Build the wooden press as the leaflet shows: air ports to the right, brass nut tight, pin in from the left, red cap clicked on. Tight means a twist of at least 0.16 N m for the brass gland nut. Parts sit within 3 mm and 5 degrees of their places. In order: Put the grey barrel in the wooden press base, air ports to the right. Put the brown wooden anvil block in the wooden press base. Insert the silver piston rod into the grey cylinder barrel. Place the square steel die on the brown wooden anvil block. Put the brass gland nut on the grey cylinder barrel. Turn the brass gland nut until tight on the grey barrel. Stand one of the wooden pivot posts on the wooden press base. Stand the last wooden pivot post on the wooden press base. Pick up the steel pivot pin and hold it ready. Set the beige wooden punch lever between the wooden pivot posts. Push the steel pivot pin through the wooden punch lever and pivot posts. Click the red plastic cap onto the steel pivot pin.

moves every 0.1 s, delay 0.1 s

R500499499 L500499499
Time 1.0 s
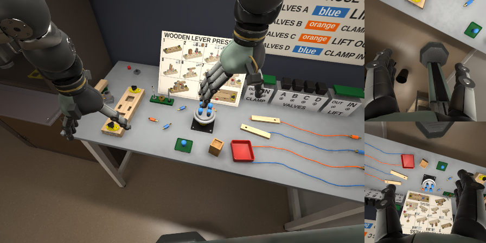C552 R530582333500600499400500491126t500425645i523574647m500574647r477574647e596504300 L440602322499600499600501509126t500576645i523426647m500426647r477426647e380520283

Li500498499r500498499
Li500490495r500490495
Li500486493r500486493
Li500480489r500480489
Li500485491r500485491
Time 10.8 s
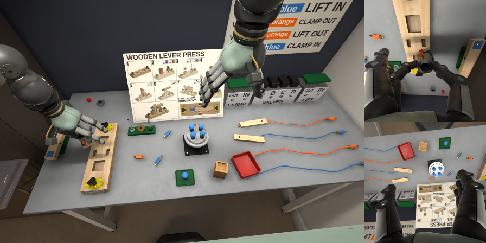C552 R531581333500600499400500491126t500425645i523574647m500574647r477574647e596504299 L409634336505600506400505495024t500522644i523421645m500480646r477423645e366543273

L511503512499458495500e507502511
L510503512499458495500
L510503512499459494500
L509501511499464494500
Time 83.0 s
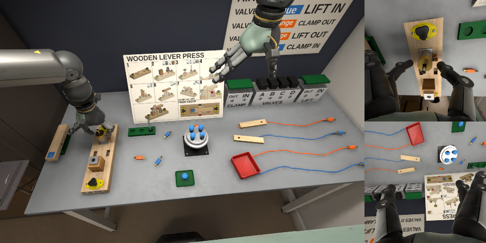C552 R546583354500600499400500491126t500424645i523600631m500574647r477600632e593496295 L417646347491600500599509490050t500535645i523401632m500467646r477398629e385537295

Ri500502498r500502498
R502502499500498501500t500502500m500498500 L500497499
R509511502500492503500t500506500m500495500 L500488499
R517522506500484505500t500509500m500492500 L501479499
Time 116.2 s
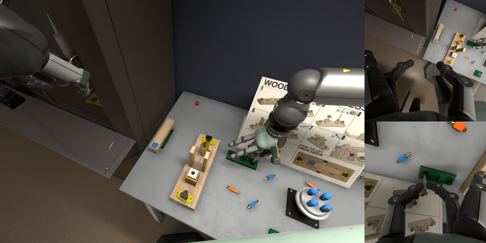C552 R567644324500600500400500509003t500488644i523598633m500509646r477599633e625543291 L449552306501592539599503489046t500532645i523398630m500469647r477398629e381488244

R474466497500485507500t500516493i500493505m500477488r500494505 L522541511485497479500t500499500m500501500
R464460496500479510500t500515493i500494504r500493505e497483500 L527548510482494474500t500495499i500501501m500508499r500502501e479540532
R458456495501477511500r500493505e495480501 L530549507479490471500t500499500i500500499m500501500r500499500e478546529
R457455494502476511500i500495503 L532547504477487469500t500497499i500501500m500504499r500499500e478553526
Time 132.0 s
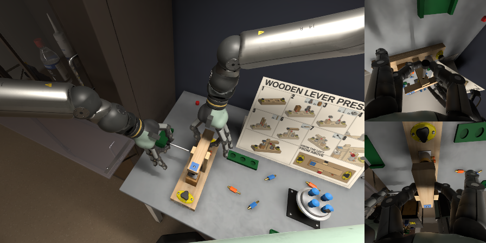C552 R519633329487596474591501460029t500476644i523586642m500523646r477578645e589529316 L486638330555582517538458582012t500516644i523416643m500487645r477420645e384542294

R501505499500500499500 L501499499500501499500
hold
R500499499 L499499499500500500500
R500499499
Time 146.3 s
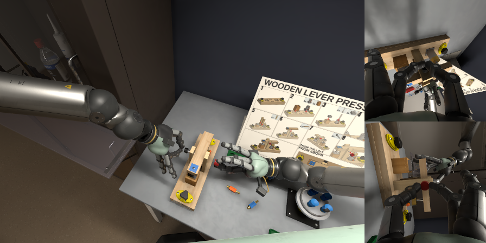C552 R530638311400497507503400500015t500482644i523578645m500515646r477582644e636575267 L495638325553583518538458582000t500508645i523406637m500494646r477409638e392542301

hold
hold
Lt500498498
R498500500
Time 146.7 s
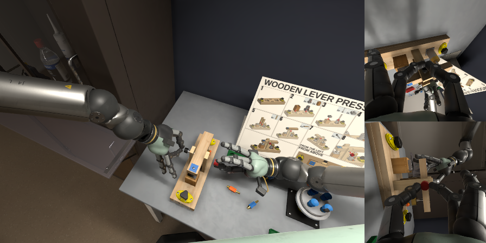C552 R530638311400497507503400500015t500482644i523578645m500515646r477582644e635575267 L495638325553583518538458582000t500508645i523406637m500494646r477409638e391542301

R497500500 L498500499
Lt500498499
hold
Lt500498499
hold
L501499498
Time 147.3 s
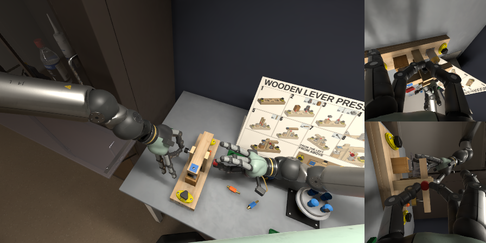C552 R529638311400497507503400499015t500482644i523578645m500515646r477582644e635575267 L495638325553583518538458582000t500509644i523406637m500494646r477409638e391542301

R499499499 L503499497
R498499499500501500500t500508497m500490497 L504499497t500498499
R498498500 L504499497m500503498
R498498499500501499500 L504499496499500500500
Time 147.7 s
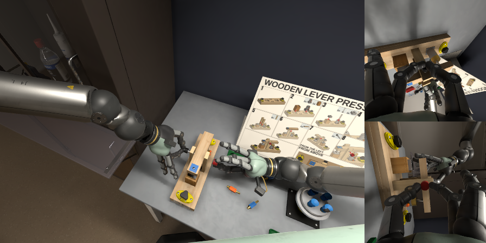C552 R529638311400497508503400500015t500482644i523578645m500515646r477582644e635576267 L497638324553583518538458582000t500509644i523406637m500495646r477409638e393542302

R498499499 L505499496m500503499
R498499499 L504499497
R497499500
R496499501
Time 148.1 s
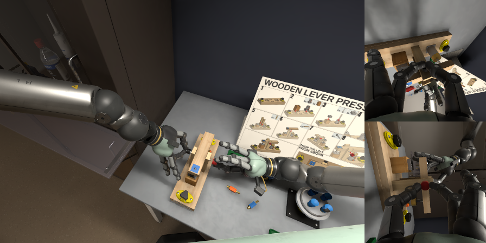C552 R528638312400498509502400500015t500483644i523578645m500515647r477582644e635575267 L499638323553583517538459583000t500509644i523406637m500494646r477409638e394542303

R496499501
R496499500
R496499500
R496499500 L499499499
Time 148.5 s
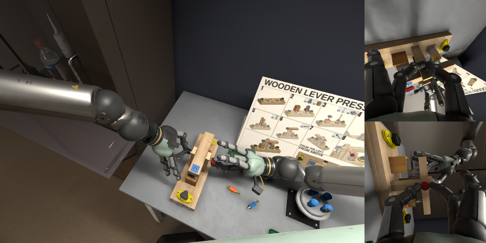C552 R527638312400498509502400500015t500483644i523578645m500515647r477582644e635576267 L499638323553583517538459583000t500509644i523406637m500494646r477409638e394542303

R497499500
R498499500
hold
hold
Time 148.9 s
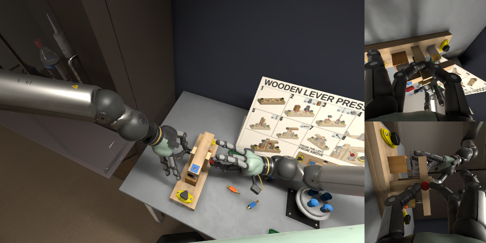C552 R526638313400498509502400500015t500483644i523578645m500515647r477582644e635576268 L499638323553583517538459583000t500509644i523406637m500494646r477409638e394542303

R498499499t500510496i500502499m500484493r500501499
R497499500t500518492i500504498m500472485r500502498
R496499500t500526487i500503499m500462476r500501499 L501499498
R496499500i500501500m500462476r500498501
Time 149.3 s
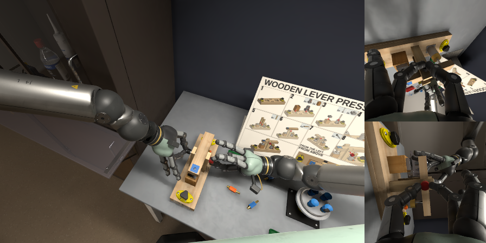C552 R526638313400498509502400500014t500483644i523580644m500514646r477582643e635576268 L499637323553583517538459583000t500509644i523406637m500494646r477409638e394542303

R496499500t500526487i500498501m500462476r500496502 L502499498t500494498i500498498m500510496r500499499
R495499501r500496502 L502500497t500486493i500498499m500521488r500501500
R494499501m500461476r500497501 L503499497t500482491i500501500m500527484r500503502
R493499501501500500500 L504499496t500479489i500502501m500530480r500507504
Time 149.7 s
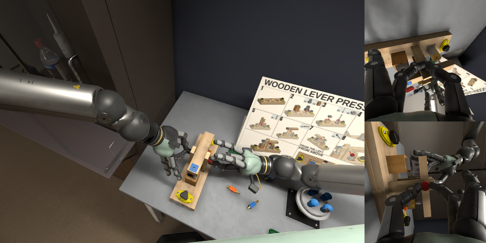C552 R525638313400498509502400500013t500484643i523579644m500515646r477579645e634577269 L499638323552583517538459583000t500508644i523406637m500496645r477410638e395542303

L505499496t500477487i500505503m500533477r500507504
R494498501 L505499495t500475485i500507504m500536473r500506504
Lt500474484i500507504m500538472r500506503
Li500507504
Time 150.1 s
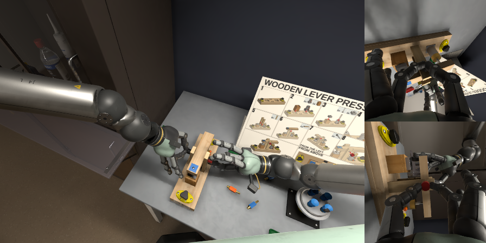C552 R524638313400498509502400499013t500485643i523579645m500515646r477578645e634577269 L500638323552584518538459583000t500507643i523412640m500496645r477417643e395542303

Li500507504r500502501
Li500506503r500502501
R495498501t500523489i500499501m500463478 Lt500475486m500536474
R497498500t500521490m500466480 L502499497t500477487i500503501m500534477
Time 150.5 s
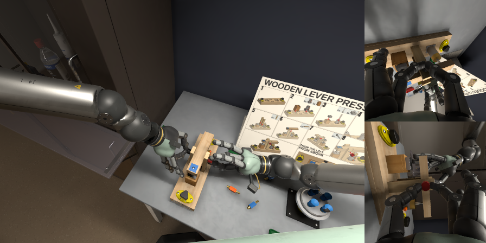C552 R524638313400498509502400499013t500485643i523579645m500515646r477578645e634577269 L500638323552584518538459583000t500507643i523420644m500496645r477420645e396542303

R499498499t500519491m500468482 L499499498t500478488m500532479
R500499497t500518492m500469483 L496499500t500480489m500531480r500501500
R501499497t500517493m500470485 L493499501t500481490m500530481
R503499497m500471485 L489499503t500483492i500501500m500527484r500501500
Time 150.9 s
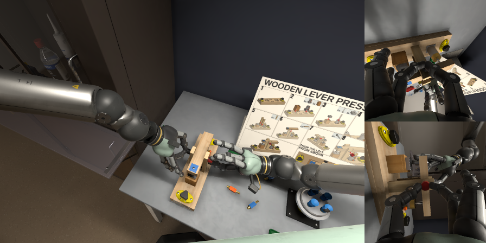C552 R525638313400497509502400499013t500484643i523578645m500515646r477578645e634577269 L499637324553583517538459583000t500506643i523422645m500495646r477422645e394542303

R503499497 L487499504t500482491m500529482
R503499497m500472486 L487500505e491497494
Rt500517493 L489500504i500499500m500528483
Rm500473486 L493499502
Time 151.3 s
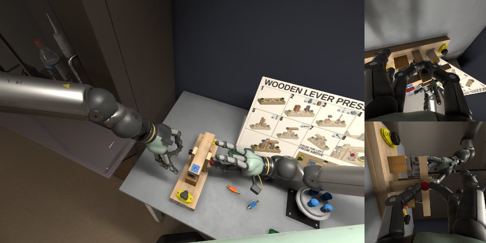C552 R526638312400497509502400499014t500483644i523578645m500515646r477578645e635576268 L494637326553583517538459583000t500506644i523423645m500495646r477423645e391541300

hold
Lt500488494i500507503m500520489r500506502
Lt500495497m500510495r500507503
Lt500500499i500504501m500503498r500503501
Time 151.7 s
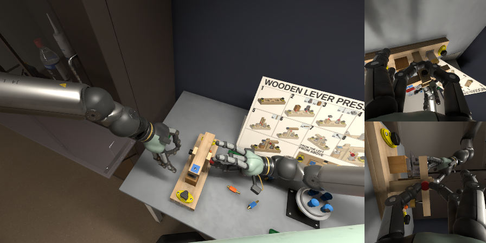C552 R526638312400497509502400499014t500483644i523578645m500514646r477578645e635576268 L493637326553583517538459583000t500507644i523427647m500495646r477427647e390541299

Lt500500499i500493497r500493497
Li500487494m500503498r500487494
R498500500 Lt500499499i500487494r500486494
R496500501 Li500490495r500490495
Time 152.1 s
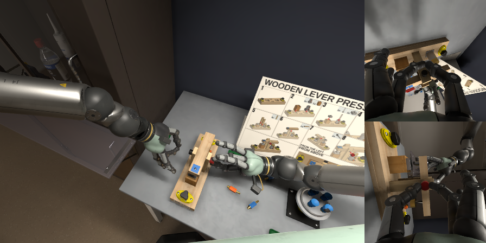C552 R526638312400498509502400499014t500483644i523578645m500514646r477578645e635576268 L493637326553583517538459583000t500509644i523419644m500494646r477419644e390541299

R494500502 Li500493496r500494496
R495500501 Lr500496498
L499499499r500497498
R499499499
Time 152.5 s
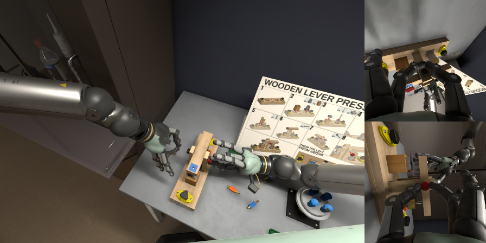C552 R524638313400497509502400499014t500483644i523578645m500514646r477578645e634577269 L493637326553583517538459583000t500509644i523411639m500494646r477410639e390541299

Li500499499
hold
Rt500509497m500486495
R499499499500499500500t500501500m500499500
Rt500499500m500501500
hold
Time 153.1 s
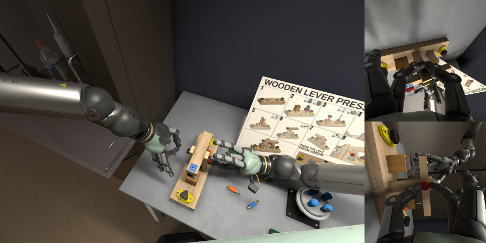C552 R524638313400497508503400499015t500483644i523578645m500515647r477578645e634577269 L493637326553583517538459583000t500509644i523410638m500494646r477410638e390541300

Rt500499499m500500499
hold
Rt500495500i500502499m500505500r500502499
Rt500489500i500513493m500510500r500512494
Rt500489500i500518489m500510500r500514492
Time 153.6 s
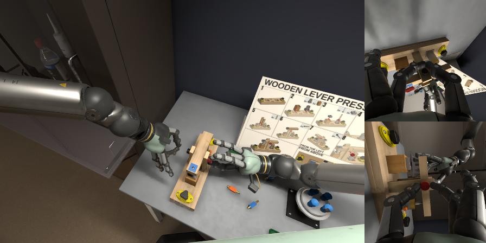C552 R524638313400497508503400499020t500480644i523578645m500518646r477578645e634577269 L493637326553583517538459583000t500509644i523410638m500494646r477410638e390541299

Rt500494500i500518488m500506500r500514492 Lm500504499
Ri500512491m500502500r500513491
R509500495t500497501i500508493m500503501r500510492 L502492499t500503500i500498499m500498500r500498499
R521499489500501500500t500494501i500505496m500507501r500507494 L506481499t500517502i500493496m500483502r500493495
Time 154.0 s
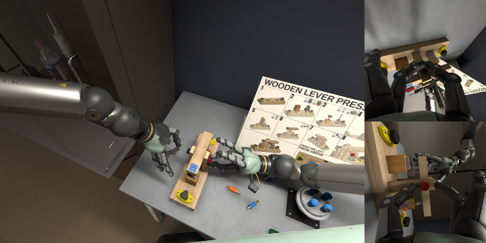C552 R524638313400497508503400499038t500471644i523597634m500526646r477595636e634577269 L493637326553583517538459583000t500509644i523410638m500494646r477410638e390541299

R517488494503501501500t500491500m500510500r500505496 L511468499t500525501i500489492m500469501r500490493
R502472506508500503500t500491500i500502499m500509499 L515458499t500529500i500491493m500469500r500490492
R490458516513500505500 L517450500m500480499e511466499
R486452520515500506500m500503500 L517447501t500512499i500497497e515465498
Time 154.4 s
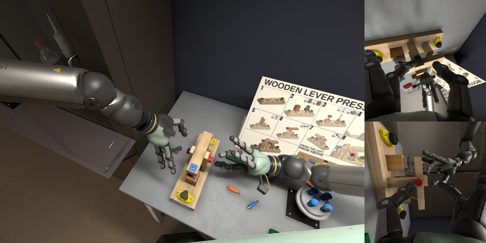C552 R530632313401495509505400493053t500464645i523602629m500535647r477603629e636573265 L497625327553583517538459583042t500529645i523400632m500470648r477400631e392534300

R484447520515500506500 L518445501t500505500e514466496
R483445517514500506500 L519445500r500497498e514468495
R481446514512500506500 L518448499i500497497e514471494
R478445512511500505500 L517451499500501500500t500499500m500501500r500496497e514474494
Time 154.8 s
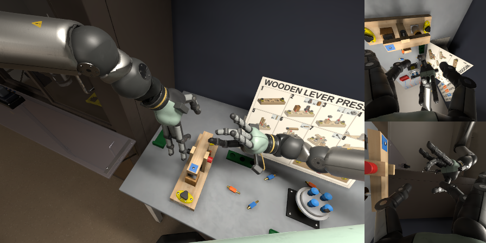C552 R524610322401485506513405472060t500461645i523602629m500538647r477603629e637570267 L506602327553583517538459583062t500540645i523400631m500461647r477401632e398518298

R474447509508499504500 L513461500r500498498e511480495
R469448507504499503500 L509470499
R461457504496499500500 L504483499
R453467502489499496500e488500525 L501493499r500498498
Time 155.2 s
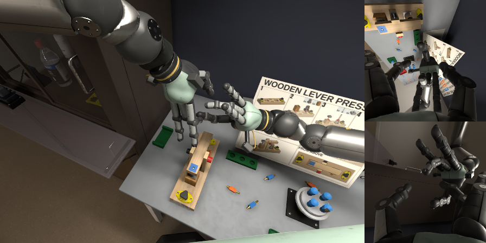C552 R511585327403478503519410462060t500461645i523602629m500538647r477603629e634569274 L512583328553583517538459583061t500540645i523399631m500461647r477399631e402508295

R451484499483500493500e487500527 Lr500497497
R452500497479501490500e484502528
R459510497480502489500i500501499r500497503e484503525
R463513497482502487500r500492509e484501524 Li500498498
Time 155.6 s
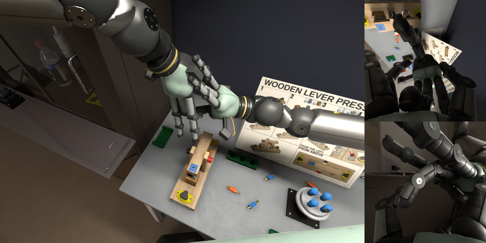C552 R495579327401484506514403482060t500461645i523607624m500538647r477612619e630569282 L511582329555582517536459583061t500540645i523399631m500461647r477400631e399510294

R469513498486500486500i500496504r500490510
R500499498500500500500i500494506r500489512 L500499498500500500500
R503498499501499500500r500487513 L501498499501500502500
Ri500496503r500489510 Li500495495
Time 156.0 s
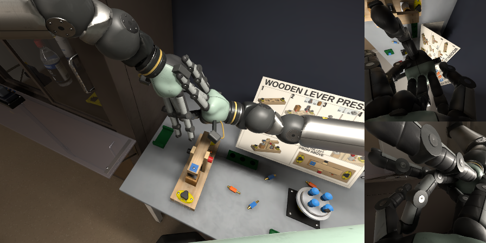C552 R492580326403480512519402488058t500461645i523605627m500536646r477608624e628573283 L509582329566574511531459585061t500540645i523400632m500461647r477400631e390518292

R498500499i500501499r500496504 Li500497497
Ri500501499 Li500496496
R498501499i500502498r500493506 L502499497
R500501499i500502498r500494506 L501498496
